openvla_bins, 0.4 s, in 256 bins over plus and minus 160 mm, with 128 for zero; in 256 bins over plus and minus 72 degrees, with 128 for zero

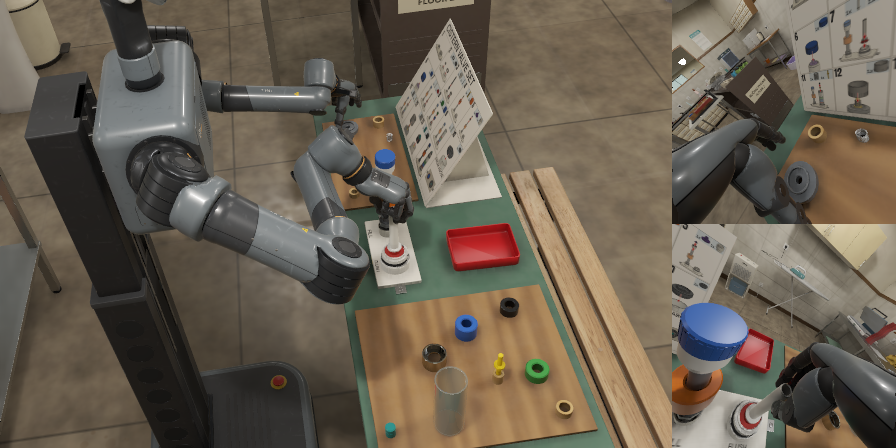R 121 -21 1632, 11 68 72, 97 9 -23, 13, tips 17 31 123, 25 64 125, 6 57 124, -14 43 56. L 29 -296 2070, 8 70 71, -39 67 -63, 96, tips 17 13 122, 29 -106 123, 6 -107 124, -13 -41 67. Base. Camera 1310, -8 -71 -70

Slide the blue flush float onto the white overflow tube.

128 128 128 128 128 128 102 128 116 129 129 139 128 128 142 129 128 127 132 128 128 128 128 128 128 255 128 128 128 128 128 128 128 128 128 128 128 128 128 128 128
